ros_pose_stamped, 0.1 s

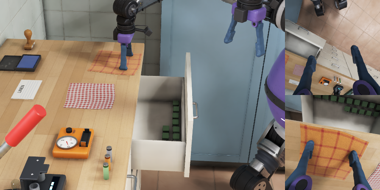R 465 -565 273, 0 0 -100, 78 63 0, 100. L 441 -59 512, 0 0 -100, 0 100 0, 100. Camera 1480 675 1103, -56 -64 -52, -75 66 1
right_pose: {position: {x: 0.4649, y: -0.5649, z: 0.2730}, orientation: {x: -0.430, y: -0.903, z: 0.000, w: 0.001}}
right_gripper: {position: 0.1000}
left_pose: {position: {x: 0.4413, y: -0.0588, z: 0.5117}, orientation: {x: 0.001, y: -1.000, z: 0.000, w: 0.000}}
left_gripper: {position: 0.1000}

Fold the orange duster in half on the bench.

right_pose: {position: {x: 0.4538, y: -0.5499, z: 0.2692}, orientation: {x: -0.407, y: -0.913, z: -0.001, w: 0.000}}
left_pose: {position: {x: 0.4414, y: -0.0589, z: 0.5116}, orientation: {x: 0.001, y: -1.000, z: 0.000, w: 0.000}}
